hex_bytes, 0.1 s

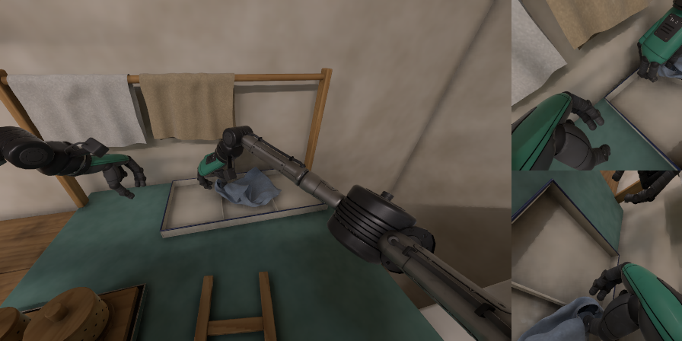R -129 379 493, 9 94 34, -100 9 2, 31, tips 15 24 125, 24 70 126, 7 69 125, -10 41 66, -22 39 59. L -323 314 386, 18 98 8, -3 9 -100, 29, tips 15 -25 124, 23 -69 126, 6 -69 125, -10 -40 66, -21 -39 60. Base. Head -6 26. Camera 421, 1 55 84, 100 -1 0

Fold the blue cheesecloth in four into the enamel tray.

7FD7FF7E97F3801805ADD8008008008008008008008008008008008008008008008057F87FE800800800B06800800800800800800800800800800800800800800800800800800800800
